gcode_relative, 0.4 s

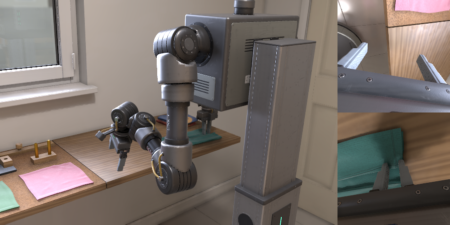R 537 -380 17, 0 0 -100, -5 -100 0, 22. L 375 280 112, 38 -4 -93, 89 -25 37, 107. Base. Camera -706 937 697, 73 -61 -31, -64 -77 3

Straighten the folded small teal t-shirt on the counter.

T1 G91 G1 X0.4 Y2.7 Z-0.2 A-0.1 B-0.1 C-0.1 S17.4
